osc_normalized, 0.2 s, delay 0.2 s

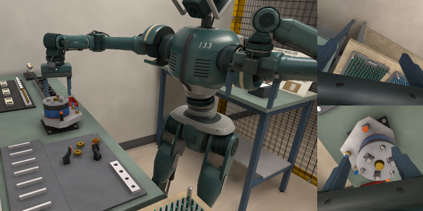R 424 -419 160, 0 0 -100, 90 -45 0, 72. L 253 291 302, 0 0 -100, 0 100 0, 110. Base. Camera 934 519 536, -72 -58 -38, -64 76 6

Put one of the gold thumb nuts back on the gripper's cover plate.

[0.047, 0.247, -0.127, -0.003, 0.002, -0.232, 0.30, 0.000, 0.000, 0.000, 0.000, 0.000, 0.000, -1.00, 0.000, 0.000, 0.000]
